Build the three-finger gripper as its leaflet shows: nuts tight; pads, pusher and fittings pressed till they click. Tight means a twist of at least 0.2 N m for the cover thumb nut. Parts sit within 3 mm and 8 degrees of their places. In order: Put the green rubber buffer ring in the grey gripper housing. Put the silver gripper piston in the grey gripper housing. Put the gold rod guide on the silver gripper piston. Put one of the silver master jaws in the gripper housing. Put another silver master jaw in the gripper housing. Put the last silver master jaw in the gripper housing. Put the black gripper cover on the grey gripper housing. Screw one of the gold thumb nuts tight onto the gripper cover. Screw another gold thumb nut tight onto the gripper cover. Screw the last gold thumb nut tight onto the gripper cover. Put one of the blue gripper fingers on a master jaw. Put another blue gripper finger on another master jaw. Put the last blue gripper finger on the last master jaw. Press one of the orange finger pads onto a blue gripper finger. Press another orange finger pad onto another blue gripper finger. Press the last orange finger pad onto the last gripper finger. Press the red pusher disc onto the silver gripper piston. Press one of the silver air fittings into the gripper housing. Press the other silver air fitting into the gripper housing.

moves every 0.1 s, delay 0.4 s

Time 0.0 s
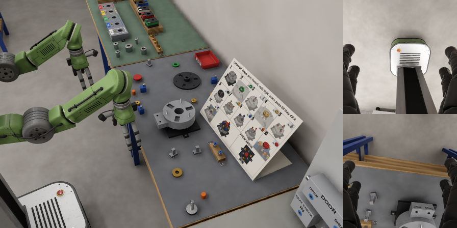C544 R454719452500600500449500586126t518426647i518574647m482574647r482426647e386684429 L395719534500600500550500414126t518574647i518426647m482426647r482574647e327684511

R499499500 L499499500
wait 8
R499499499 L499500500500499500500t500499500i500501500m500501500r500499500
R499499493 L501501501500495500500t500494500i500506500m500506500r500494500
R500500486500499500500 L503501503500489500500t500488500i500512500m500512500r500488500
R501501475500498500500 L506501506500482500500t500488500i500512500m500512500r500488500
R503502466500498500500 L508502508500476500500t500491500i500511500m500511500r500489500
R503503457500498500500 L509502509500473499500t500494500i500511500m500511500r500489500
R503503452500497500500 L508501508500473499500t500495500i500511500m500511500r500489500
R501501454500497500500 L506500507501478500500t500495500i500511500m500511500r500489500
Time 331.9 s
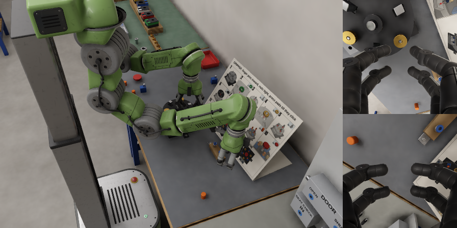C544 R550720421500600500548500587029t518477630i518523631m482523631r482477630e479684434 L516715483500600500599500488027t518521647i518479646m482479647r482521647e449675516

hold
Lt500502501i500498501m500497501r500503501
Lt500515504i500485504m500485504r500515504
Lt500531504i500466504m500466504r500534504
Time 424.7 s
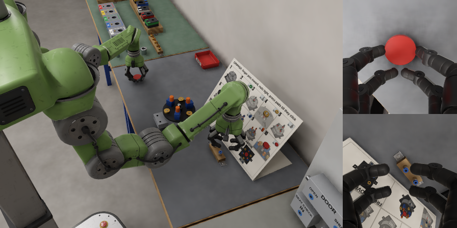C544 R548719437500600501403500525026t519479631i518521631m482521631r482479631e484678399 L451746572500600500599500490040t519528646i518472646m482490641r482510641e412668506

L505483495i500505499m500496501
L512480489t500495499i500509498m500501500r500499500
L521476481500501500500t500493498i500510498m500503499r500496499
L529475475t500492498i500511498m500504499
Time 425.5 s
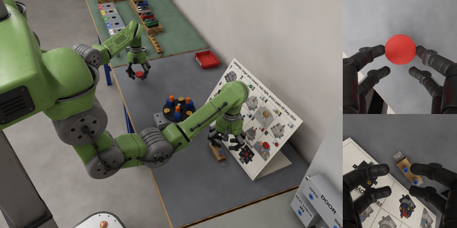C544 R548719438500600501403500525026t519479631i518521631m482521631r482479631e484678399 L456737568500600500599500489041t519529647i518472647m482478645r482522646e414668503

L536480468i500506499m500497500r500504501
L535481468499501500500r500502501
L535482468499501500500t500495499i500508498m500501500r500499500
L536482467t500493498i500510497m500503499r500497499
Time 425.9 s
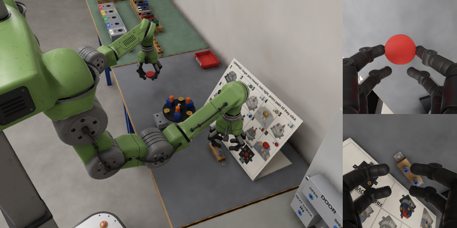C544 R548719437500600501403500525026t519479631i518521631m482521631r482479631e484678399 L472729555500600500599500488041t519529647i518472647m482480645r482520645e420666497

L534484465500501500500t500492498i500512497m500505499r500496498
L531484462i500511497m500503499r500497499
L526485458499501499500t500493499i500510498m500501500
L522484455500502499500r500500501
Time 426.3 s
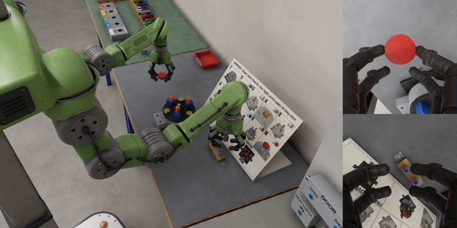C544 R548719437500600501403500525026t519479631i518521631m482521631r482479631e484678399 L487721542500600500599500487042t519529647i518471647m482477646r482523646e428662492

L515487451t500494499i500509499m500499501r500501501
L509491449t500495499i500508499m500498501r500503501
L502494449499501500500i500507499m500497501r500503501
L496495450t500496499i500506498m500496500r500504500
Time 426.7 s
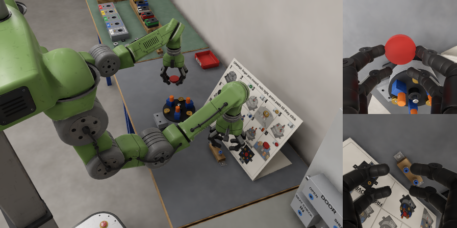C544 R548720437500600501403500525026t519479631i518521631m482521631r482479631e484678399 L501715527500600500599500486041t519529647i518472647m482481645r482519645e435659486

L491497455t500497499r500503500
R498499500 L490498463499501501500i500505498m500497500
L492499473t500495499i500507499m500501500r500499500
L494500481t500491498i500511498m500506499r500494499
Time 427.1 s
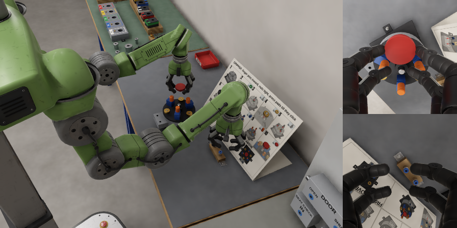C544 R548719437500600501403500525026t519479631i518521631m482521631r482479631e484678399 L506711507500600501599500484041t519529647i518471647m482479646r482521646e436661476

L496500490t500488497i500517496m500511497r500489497
Lt500488497m500510497
Lt500491498i500514497m500504499r500497499
Lt500493498i500511497m500497501r500503501
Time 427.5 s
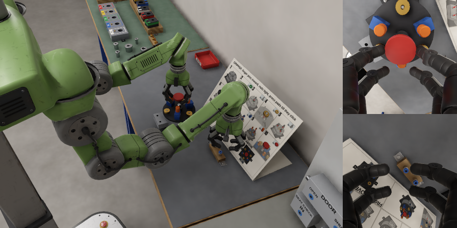C544 R548719437500600501403500525026t519479631i518521631m482521631r482479631e484678399 L504710491500600500598500483042t519529647i518472647m482476646r482524646e432664468

Lt500494499i500509498m500493502r500506502
Lt500495499i500507498m500493502r500507502
Lt500496499i500506499m500494502r500506502
L497499501i500505499m500496501r500505501
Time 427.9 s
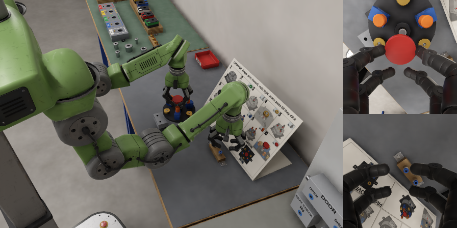C544 R548720437500600501403500525026t519479631i518521631m482521631r482479631e484678400 L503710488500600500598500483040t519528647i518472647m482486643r482514643e431665466

Lm500497501
Lt500495499i500507499m500499500r500501500
Lt500494499i500509498m500502499r500497499
Lt500492498i500512497m500505498r500495498
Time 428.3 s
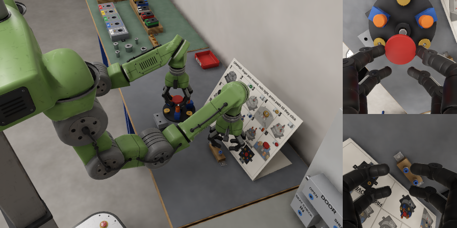C544 R548720437500600501403500525026t519479631i518521631m482521631r482479631e484678399 L503710488499600500598500483041t519529647i518472647m482479645r482521645e431665466

L500500502m500505499r500495499
L501502506498500500500i500511497
L502506509497500500500t500493499i500510498m500500501r500500501
L503510509496500500500t500494499i500509498m500498501r500502501
L502512507t500495499i500507499m500496501r500503501
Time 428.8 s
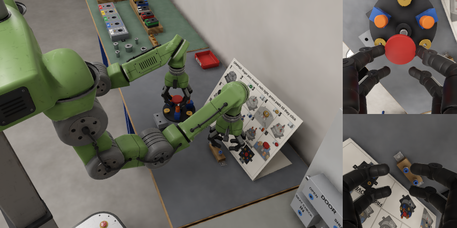C544 R548720437500600501403500525026t519479631i518521631m482521631r482479631e484678399 L503710488500600500598500483041t519529647i518472647m482478645r482521645e431665466

L501512504t500496499i500506499m500496501r500504501
L500510500i500505499
L499508498t500497499m500497500r500503500
L498506499i500505499
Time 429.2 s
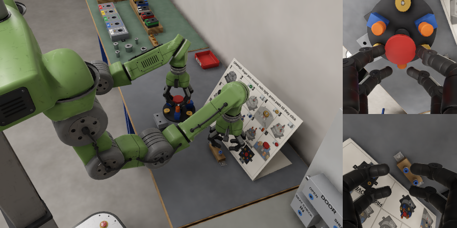C544 R548720437500600501403500525026t519479631i518521631m482521631r482479631e484678399 L504713491499600496598500482041t519529647i518472647m482481645r482520645e433665469

hold
Lt500494499i500509498m500503500r500497500
Lt500490498i500514496m500508498r500492498
Lt500488497i500517495m500510497r500490497
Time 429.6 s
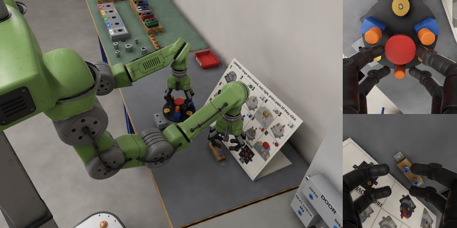C544 R548720437500600501403500525026t519479631i518521631m482521631r482479631e484678399 L505718492499600495598500483042t519529647i518471647m482477646r482523646e433666470

Lt500483495i500524492m500516494r500484494
Lt500479493i500529489m500517493r500483493
Lt500481494i500528491m500512496r500488496
Lt500482494i500525491m500508497r500492497
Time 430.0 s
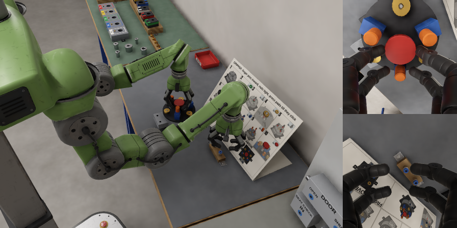C544 R548720437500600501403500525026t519479631i518521631m482521631r482479631e484678399 L505719492499600495598500483041t519529647i518472647m482478646r482522646e433667470

L498500500t500486496i500520494m500502499r500497499
L498503500t500489498i500516496m500498501r500501501
L499505500t500490498i500515496m500498501r500502501
L499506500
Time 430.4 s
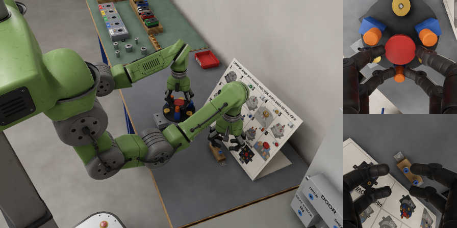C544 R548720437500600501403500525026t519479631i518521631m482521631r482479631e484678399 L505719492499600495598500483039t519528647i518472646m482487643r482513643e433667470

L499506499t500489497i500516496m500501500r500499499
Lt500488497i500517495m500503499r500497499
L499503500i500519495m500504499r500496499
L498501500t500488497
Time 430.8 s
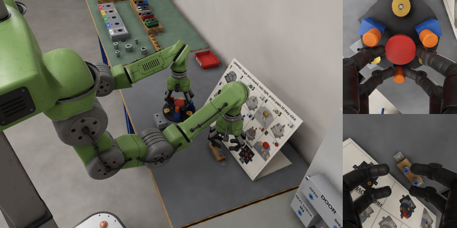C544 R548719437500600501403500525026t519479631i518521631m482521631r482479631e484678399 L505719492499600495598500483040t519528647i518472647m482485643r482514644e433667470

L498499500
L498497500r500498499
L498496500
L499496500t500489497i500517495m500501499r500499499
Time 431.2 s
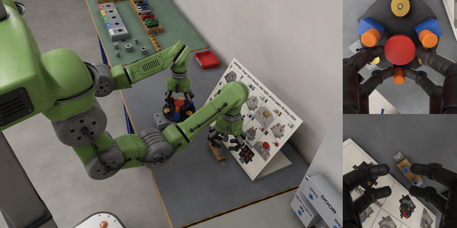C544 R548719437500600501403500525026t519479631i518521631m482521631r482479631e484678400 L505720492500600496598500483040t519528647i518472646m482485644r482514643e433668470

Li500517496r500500499
Li500516496m500499500r500501500
Lt500489497
Li500519495m500502500r500498500
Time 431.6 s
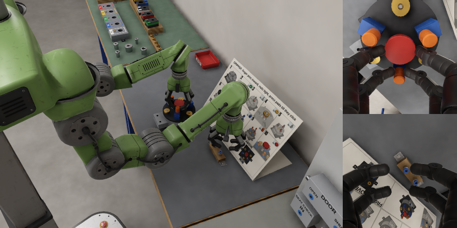C544 R548720437500600501403500525026t519479631i518521631m482521631r482479631e484678400 L505719492499600495598500483040t519528647i518472647m482486644r482514644e433667470

hold
Rt500501500i500499500m500499500r500501500 Lt500494499i500510498m500501500r500499500
Lt500499500i500499500m500499500r500501500
Lt500501500m500498500r500502500
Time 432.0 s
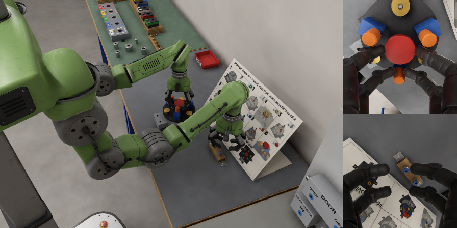C544 R548719437500600501403500525026t519479631i518521631m482521631r482479631e484678399 L505719492499600495598500483040t519528647i518472647m482485643r482514643e433667470

Lt500502500i500498500m500497500r500503500
Lt500503500i500499500m500497500r500503500
Lt500503500i500498500m500497500r500503500
Lt500506500i500494500m500487502r500513502
Lt500503499i500495499m500486502r500515502
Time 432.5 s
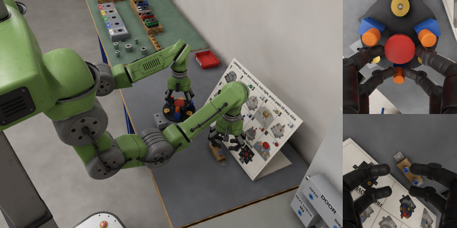C544 R548720437500600501403500525024t519480631i518521631m482520630r482480631e484678399 L505719492499600495598500483043t519529647i518470647m482485644r482514643e433667470

Li500497499m500487502r500514502
Li500501499m500492501r500508501
R498501502500498500500 L497495499501500500500i500502500r500504501
R497505507500496500500 L496489499504500499500r500502501
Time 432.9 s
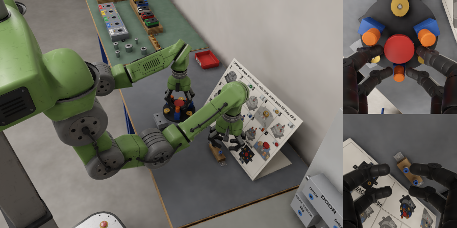C544 R548720437500600501403500525024t519480631i518520631m482520630r482480631e484678399 L505718492499600495598500483049t519532647i518467647m482480644r482519644e433667470

R495510515500493500500 L492483503505497499500
R491514523500490499500 L485479510503494500500
R489519530500486499500 L474479518500490500500
R489524535500483499500 L462485525499487500500
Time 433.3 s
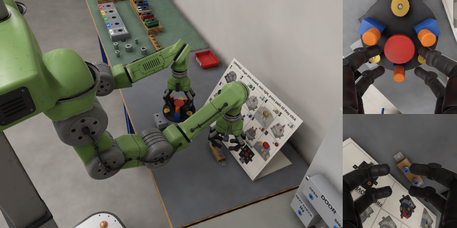C544 R548720438500600501403500524024t519480631i518520631m482520630r482480631e484678400 L505718492499600496598500483053t519534646i518465646m482468646r482532646e433667469

R489526535500483500500 L454492529500485500500
R489523532501484500500 L451496530500484501500
R492517525501487499500 L451497528500484501500
R494512518501491499500e500501506 L454498526500483501500e473496503
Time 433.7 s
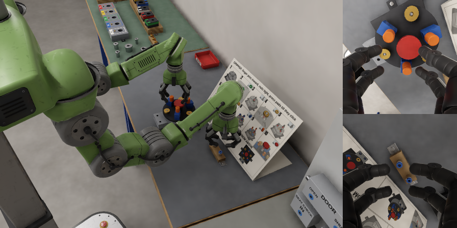C544 R546726446500600500401500510024t519480631i518520631m482520630r482480631e483680403 L499710495500600500600500490052t519534646i518466647m482467646r482534647e428666469

R496507510501495499500e501500506 L455499526500483501500
L455501527499484502500
L455502527499484501500
L455501528500484501500
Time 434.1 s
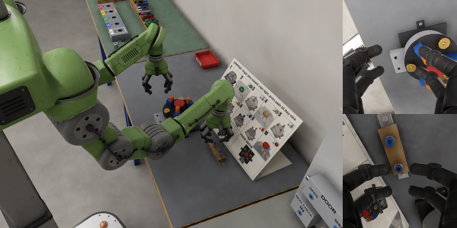C544 R542735458499600500401499489024t519480631i518520631m482520630r482480631e483681410 L483708506501600500600499510052t519534646i518466647m482467646r482534647e415668471

L455500528500483501500
L454501528500483501500
L454505528500484501500
L456509528501485501500
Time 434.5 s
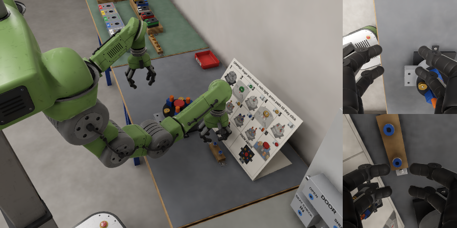C544 R541738462500600500401500483024t519480631i518520631m482520630r482480631e483681411 L462708518501600499594499535052t519534646i518466647m482467646r482534647e404668471

L462515525501486501500
L470521518500489501500
L480522511500492501500
L489519505
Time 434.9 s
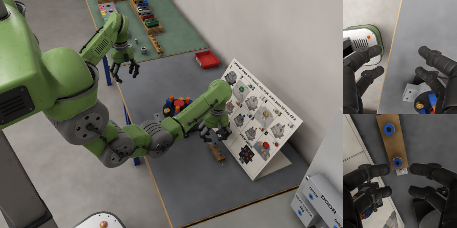C544 R541738462500600500401500483024t519480631i518520631m482520630r482480631e483681411 L446709528501600499584499554052t519534646i518466647m482467646r482534647e397669472

L495512501501498500500
hold
hold
L500499499
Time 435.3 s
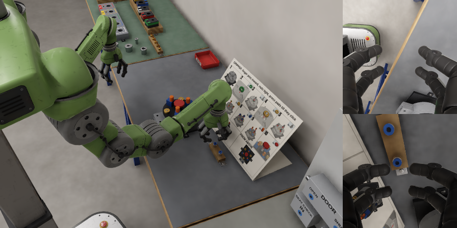C544 R541738462500600500401500483024t519480631i518520631m482520630r482480631e483681411 L431717538500600499572500569052t519534646i518466647m482467646r482534647e393674474

hold
R500502500
R501506501
R502511501
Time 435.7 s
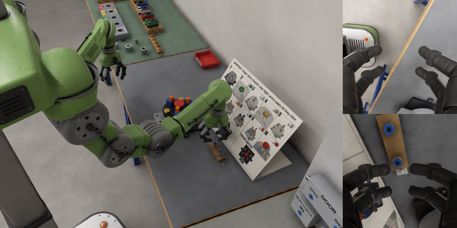C544 R541738462500600500401500483024t519480631i518520631m482520630r482480631e483681411 L429720539500600500571500571052t519534646i518466647m482467646r482534647e392676473

R501514500
R499515499
R500511500
R500507500
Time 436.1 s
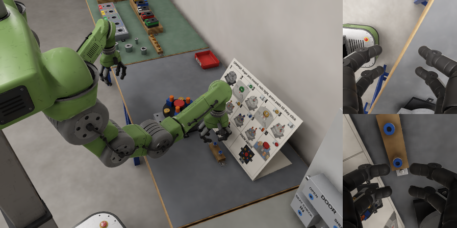C544 R541739463500600500401500483024t519480631i518520631m482520630r482480631e483681411 L429720539500600500571500570052t519534646i518466647m482467646r482534647e392676473

hold
hold
hold
R499499498
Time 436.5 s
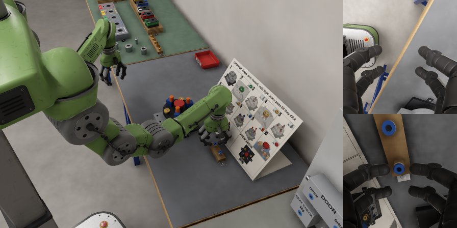C544 R542745463500600500401500483024t519480631i518520631m482520630r482480631e484681411 L430720539500600500571500570052t519534646i518466647m482467646r482534647e392676473

R499500497
R499500497
hold
hold
Rt500502500i500497500m500497500r500503500
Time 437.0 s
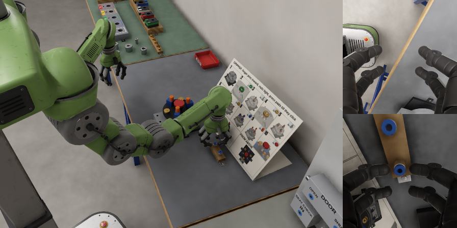C544 R542746463500600500401500483024t519480631i518520631m482520630r482480631e484682411 L430720539500600500571500570052t519534646i518466647m482467646r482534647e392676473

Rt500504500i500494500m500495500r500505500
R499499499t500504500r500505500
Rt500504500i500494500m500495500r500505500
Rt500503500i500494500m500495500r500505500
Rt500503500i500494500m500495500r500505500
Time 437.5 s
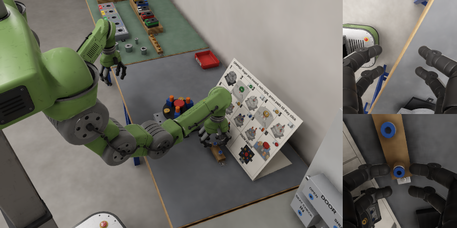C544 R542746462500600500401500483023t519480631i518520631m482520630r482481631e484682411 L430720539500600500571500570052t519534646i518466647m482467646r482534647e392676473

Rt500498500i500500499m500495500r500505500
Ri500500499m500495500r500505500
Rm500495500r500505500
Rm500495500r500505500
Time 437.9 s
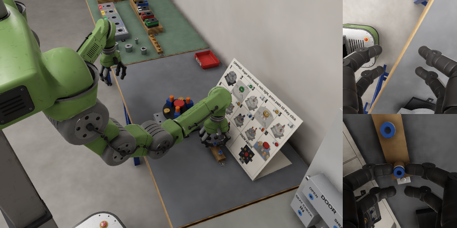C544 R542746462500600500401500483012t519485631i518513632m482513631r482487631e484682411 L430720539500600500571500570052t519534646i518466647m482467646r482534647e392676473

Rt500503499i500497499m500499499r500502499
R499498499t500506498i500494497m500496497r500504497
R499495499t500508497i500490495m500493495r500507495
R500491499t500507497m500492495r500508495
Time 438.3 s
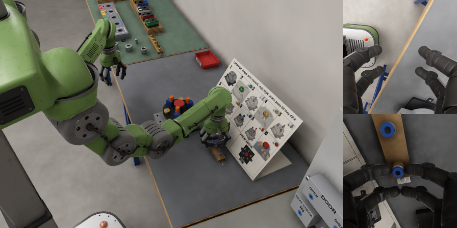C544 R542746462500600500401500483014t519483631i518513631m482507631r482493631e484682411 L430720539500600500571500570052t519534646i518466647m482467646r482534647e392676473

R500488500i500490495
R500486500t500506497
R499482500500499501500
R498476500500497501500
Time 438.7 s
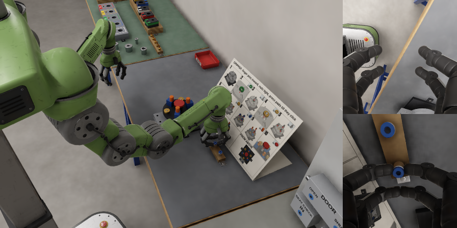C544 R542745462500600500401500483010t519486631i518512630m482506630r482494630e483682411 L430720539500600500571500570052t519534646i518466647m482467646r482534647e392676473

R496466500500495500500
R492458501500493500500
R485452505500490500500
R476453510499487501500
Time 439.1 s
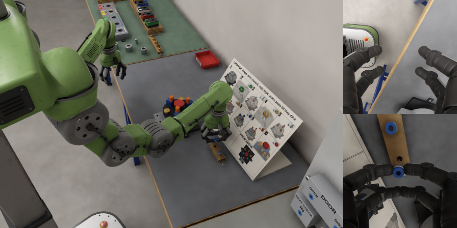C544 R542738463500600501402500482010t519486631i518512630m482506629r482494630e484681411 L430720539500600500571500570052t519534646i518466647m482467646r482534647e392676473

R465459515499483501500
R457469520499480501500
R453481522500479500500
R454490522500480501500
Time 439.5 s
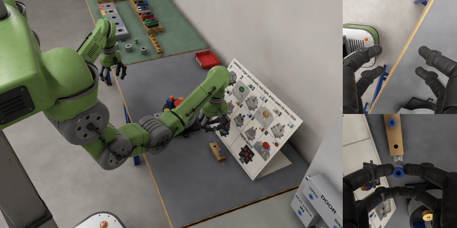C544 R539724464500600501404501473010t519486631i518512630m482506629r482494630e483677412 L430720539500600500571500570052t519534646i518466647m482467646r482534647e392676473

R455496521499480501500
R457499520499479501500
R458501520500479501500
R459500520501480500500
